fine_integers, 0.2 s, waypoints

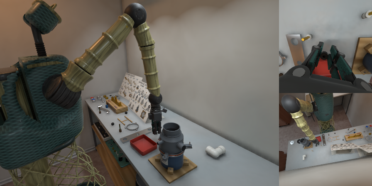R 558 -340 77, 0 1 -100, -44 -90 -1, 24. Base. Camera -88 -1032 667, 57 75 -32, 78 -62 -7
55804,-34024,7738,-30538,7116,9,2410,0,0,0

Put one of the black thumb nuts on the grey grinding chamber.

55856,-34980,11893,-30799,5894,-1,1240,-4,1,0
